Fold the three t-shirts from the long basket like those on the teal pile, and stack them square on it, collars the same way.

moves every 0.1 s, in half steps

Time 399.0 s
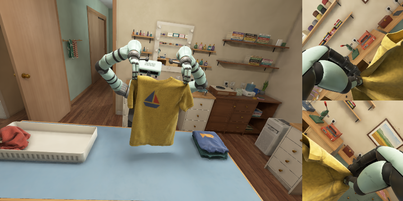C524 R484547421501593463507463407000t514538602i519547605m507545604e422550485 L554546423502592461494540592000t514464603i519454606m505458603e598561489

hold
hold
hold
hold
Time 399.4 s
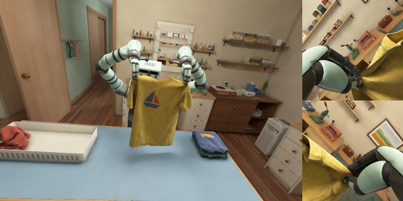C524 R484547421501593463507463407000t514538602i519547605m507545604e422550485 L554546423502592461494540592000t514464603i519454606m505458603e598561489

hold
hold
hold
hold
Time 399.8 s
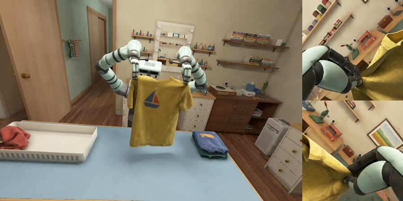C524 R484547421501593463507463407000t514538602i519547605m507545604e422550485 L554546423502592461494539592000t514464603i519454606m505458603e598561489

hold
hold
hold
hold
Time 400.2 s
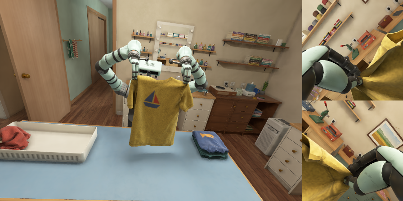C524 R484547421501593463507463407000t514538602i519547605m507545604e422550485 L554546423502592461494540592000t514464603i519454606m505458603e598561489

hold
hold
hold
hold
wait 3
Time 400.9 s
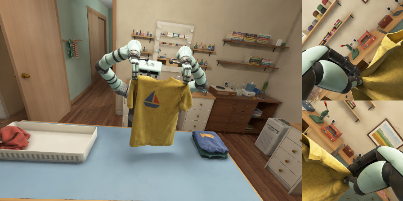C524 R484547421501593463507463407000t514538602i519547605m507545604e422550485 L554546423502592461494540592000t514464603i519454606m505458603e598561489

R500502472494500500500 L502504473494500500500
R502508442486500498500 L504510441488500497500
R503514428483500500500 L506514427486500498500
R503512428483500500500 L506512427484500498500
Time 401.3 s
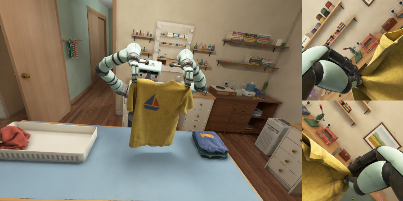C524 R485549410501590456507456410000t514538602i519547605m507545604e424554480 L555548412502589455494545589000t514464603i519454606m505458603e596565484

R504510432484500498500 L506510431484500498500
R502508436484500498500 L507510436483500500500
R502508436483500500500 L505512435481500499500
R502510432483500500500 L505512433482500497500
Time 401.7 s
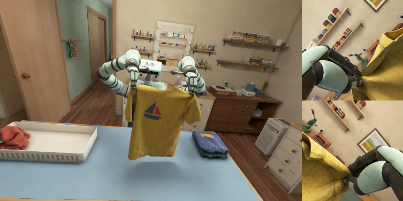C524 R486552394502585447507447416000t514538602i519547605m507545604e428559474 L556551396503583445494556583000t514464603i519454606m505458603e594571479

R502512430481500499500 L504512431484500498500
R502512430481500499500e529524477 L504512431483500500500
R502510430484500498500 L504512431483500500500
R501508438484500498500 L505508439484500498500
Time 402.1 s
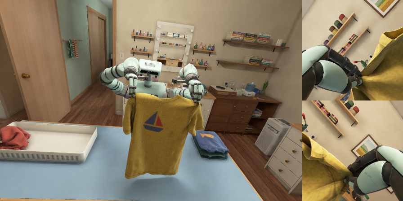C524 R486555377502578437506437422000t514539602i519547605m507545604e435564469 L557554379504577436495564576000t514464603i519454606m505458603e589576474

R502504464487500499500 L503504465
hold
L500494504496500499500
R497498507 L500498506
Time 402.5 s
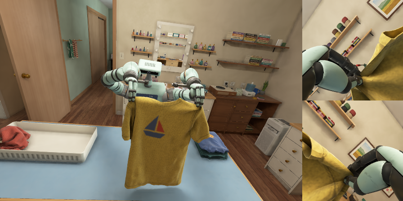C524 R487556372502575433506433426000t514539602i519547605m507545604e437566468 L558555374505574432496568573000t514464603i519454606m505458603e587577473

R498520506 L500520506
R498540506 L500540506
R498548506 L500548506
R497550507 L501548507
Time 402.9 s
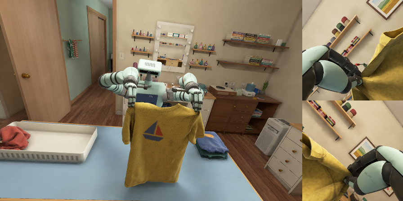C524 R487564372502574433506433426000t514539602i519547605m507545604e432569467 L558562375505573432496568573000t514464603i519454606m505458603e591582473

R498548510 L501548509
R497548514e480516496 L499546513e522524505
R496548526503500499500 L498544527502500501500
R496544542504500500500 L498544542504500501500
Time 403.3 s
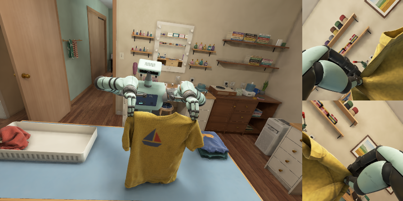C524 R486575375503575433506433426000t514539602i519547605m507545604e425573467 L557574378505573432495568573000t514464603i519454606m505458603e598587474

R496542548506500500500 L496542548506500500500
R495542550 L497542550506500500500
R495542550506500500500 L498542549506500500500
R496542548e475504509 L498542547506500500500
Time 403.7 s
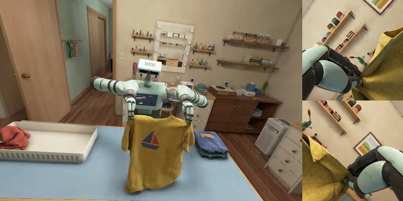C524 R486585386503577436506436423000t514539602i519547605m507545604e418575469 L557584388504575435495566575000t514464603i519454606m505458603e605592478

R496542548506500500500 L498542549506500500500
R496542548506500500500 L497542550506500500500
R496542548506500500500 L496542548506500500500
R494542547506500500500 L496542548506500500500e520508515
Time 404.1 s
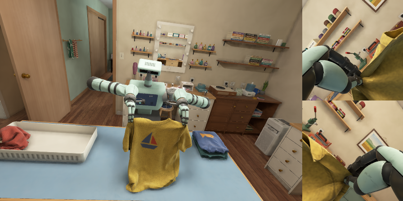C524 R485596396503579439506439421000t514539602i519547605m507545604e412576471 L556594399504578437495563578000t514464603i519454606m505458603e611595482

R494542547506500500500 L496542548506500500500
R494540547506500502500e487504506 L497542546
R496540548506500502500 L496540548504500500500
R495542550506500500500 L497540550506500500500
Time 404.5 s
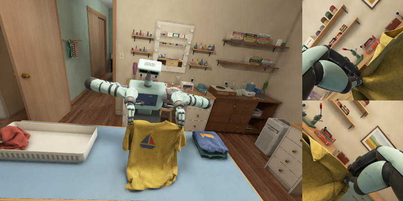C524 R484605406502581441507441419000t514539602i519547605m507545604e408578472 L555605409504580440495560579000t514464603i519454606m505458603e615597486

R494546547 L496542548506500500500
R495544545504500500500 L497542546506500500500
R497544546506500500500 L497544546506500500500
R496540548506502500500 L498544549506500500500
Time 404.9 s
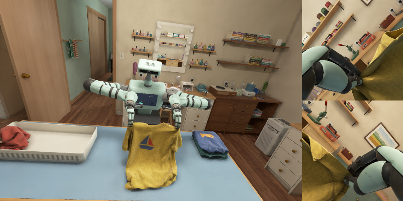C524 R483616417502583444507444417000t514539602i519547605m507545604e406581473 L555615419503582443495557582000t514464603i519454606m505458603e618600488

R496540548506502500500e499506497 L498542549
R497540544 L497538546504498500500
R497524529502500501500 L497522529
L498506510503500499500
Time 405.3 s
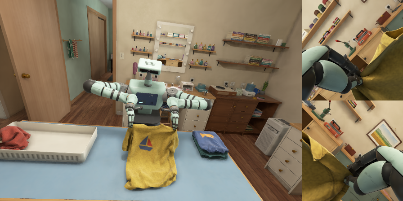C524 R482624426502584446507446416000t514539602i519547605m507545604e405583472 L554623428503583445494555583000t514464603i519454606m505458603e620602490

hold
hold
hold
hold
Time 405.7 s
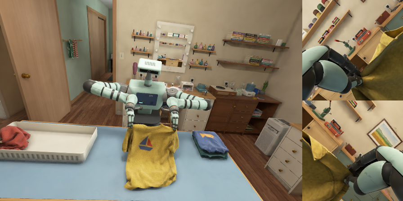C524 R482625425502585447507447415000t514539602i519547605m507545604e405582472 L554623428503584446494554584000t514464603i519454606m505458603e620602490

hold
L499498502
R500498500 L500498500
R501498498 L501498498 B498500500
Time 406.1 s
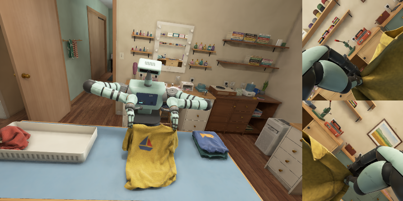C524 R482625425502585447507447415000t514539602i519547605m507545604e405583472 L554624428503584446494554584000t514464603i519454606m505458603e620602490

R499496497 L500496496 B497500500
R499494497 L499494497 B496500500
R500496494 L500496496 B495500500
R499496491 L501498492 B494500500
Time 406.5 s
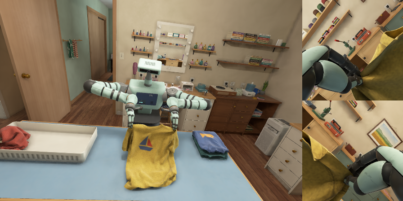C524 R482625425502585447507447415000t514539602i519547605m507545604e406583474 L554623428503584446494554584000t514464603i519454606m505458603e619602491

R500496489 L501498487 B494500500
R501498487 L501496487 B493500500
R500498485 L501496487 B491500500
R500496485 L500496485 B490500500
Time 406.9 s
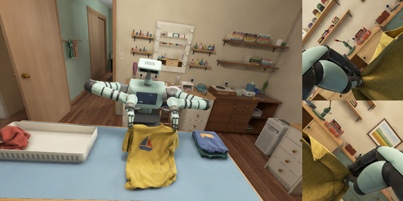C524 R482625425502585447507447415000t514539602i519547605m507545604e406584476 L554624428503584446494554584000t514464603i519454606m505458603e619603494

R500494485 L500496485 B490500500
R500496483 L501496481 B489500500
R500498478 L502496479 B489500500
R500496478 L500496478 B488500500
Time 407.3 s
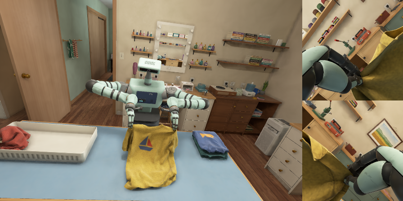C524 R482625425502585447507447415000t514539602i519547605m507545604e406585480 L554624428503584446494554584000t514464603i519454606m505458603e617604497

R501496477 L501496477 B487500500
R501496477 L501496477 B486500500
R501496477 L502496475 B486500500
R500496474 L502496475 B485500500
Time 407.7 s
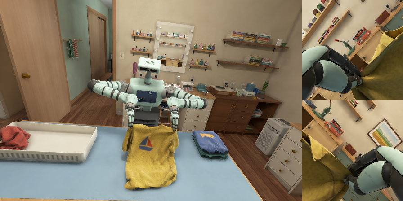C524 R483625425502585447507447415000t514539602i519547605m507545604e407586485 L554623428503584446494554584000t514464603i519454606m505458603e616605502

R500496472500500500500e509500495 L502498473 B485500500
R500496472 L502496473 B485500500
R501496470 L501496470 B484500500
R501498470 L501498470 B483500500
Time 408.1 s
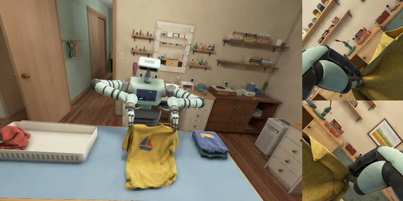C524 R483625425501585447507448415000t514539602i519547605m507545604e409586491 L554624428503584446494554584000t514464603i519454606m505458603e613605507

R499496471 L500496472 B484500500
R499496470 L501496470 B484500500
R502496468 L502496468 B483500500
R501496470 L502496468e486498488 B483500500
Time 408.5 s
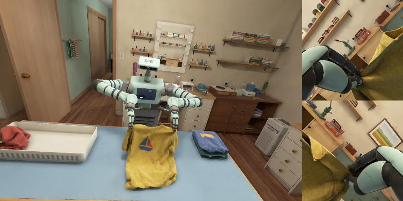C524 R483625425501585448507448415000t514539602i519547605m507545604e411587497 L554624428503584446494554584000t514464603i519454606m505458603e610606512

R501494470 L501494470 B483500500
R501496470 L500496472 B483500500
R499496470 L503498471 B484500500
R499496470e516500492 L501496470 B484500500
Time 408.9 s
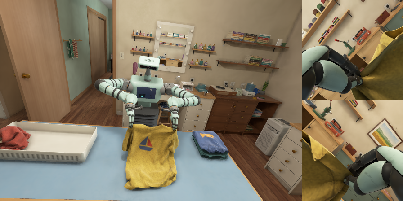C524 R482624425502585447507448415000t514539602i519547605m507545604e413589503 L554624428503584446494554584000t514464603i519454606m505458603e607606517

R501496470 L501496470e483502484 B484500500
R500496472 L503496471 B484500500
R500492474 L502492473 B485500500
R500496474 L501496477 B485500500
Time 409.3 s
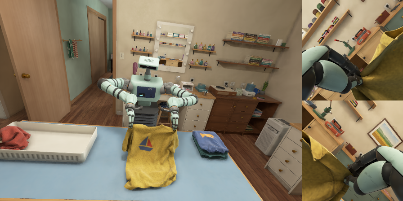C524 R482625425501585447507447415000t514539602i519547605m507545604e417588508 L554624428503584446495554584000t514464603i519454606m505458603e603606521

R500496472 L502496475 B485500500
R502498475 L502498475 B486500500
R501496477 L502496475 B487500500
R500498478 L501496477 B487500500
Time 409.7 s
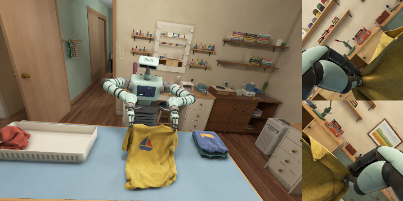C524 R483624425502585447507448415000t514539602i519547605m507545604e420590513 L554624428503584446494554584000t514464603i519454606m505458603e599607525

R500498478 L502496479 B488500500
R499496480 L501496481 B489500500
R499496482 L501496481 B489500500
R500496485 L502496484 B490500500
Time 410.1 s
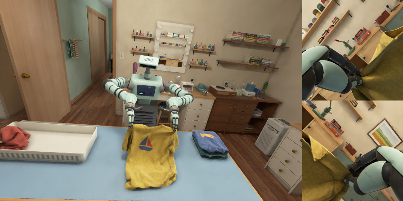C524 R482625425502585447507448415000t514539602i519547605m507545604e423591517 L554624428503584446494554584000t514464603i519454606m505458603e596607529

R501496487 L501496487 B491500500
R499496487 L501496487 B492500500
R500496489 L500496489 B493500500
R500496489 L500496489 B494500500
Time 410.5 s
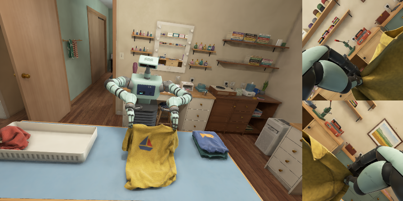C524 R482624426502585447507447415000t514539602i519547605m507545604e426592520 L554623428503584446494554584000t514464603i519454606m505458603e593607531

R499498491 L501498492 B494500500
R500498496 L501498496 B495500500
R498496499 L501496498 B497500500
R498496499 L501496498 B498500500
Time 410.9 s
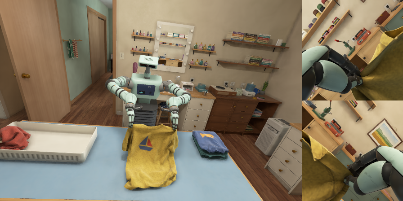C524 R482624426502585447507447415000t514539602i519547605m507545604e427592521 L554623428503584446494554584000t514464603i519454606m505458603e591607532

R499498497
L499496502
hold
hold
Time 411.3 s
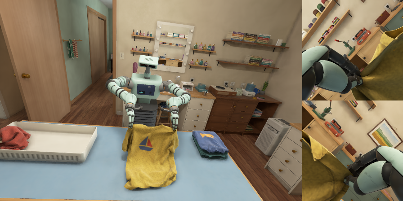C524 R482625425502585447507447415000t514539602i519547605m507545604e428593521 L554624428503584446494554584000t514464603i519454606m505458603e591607532

hold
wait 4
R497514523e484518496 L498514521e513522499
R496532542 L497532540
R497540546 L497538544502500501500
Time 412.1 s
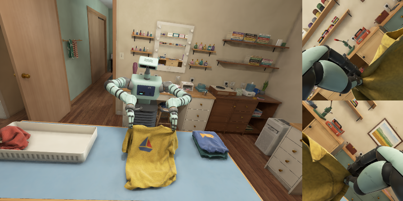C524 R482629429502585447507447415000t514539602i519547605m507545604e423596521 L554628432503584446494554584000t514464603i519454606m505458603e595611533

R496534548502500501500 L497530544
R495538550 L498538549
R496536548 L497538546
R495538543503500499500 L497540544503500499500
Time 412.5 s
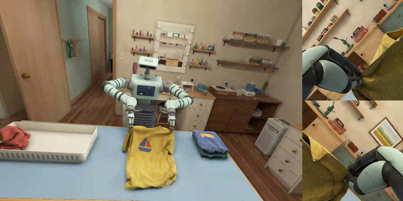C524 R481637440501585447507448415000t514539602i519547605m507545604e417599523 L553636442503584446494554584000t514464603i519454606m505458603e601616537

R497540544e485514505 L497540544
R497540546 L495540545502500501500
R497538546502500501500 L495538545502500501500
R497540546 L495538545
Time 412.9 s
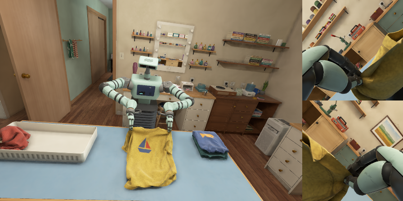C524 R481647449502586449507449415000t514539602i519547605m507545604e412602524 L552646451503585447494553585000t514464603i519454606m505458603e605621541

R494538543503500499500 L495536543e513518512
R494538543 L495536543502500501500
R495538545502500501500e492518503 L495538543
R497538546 L497538544503500499500
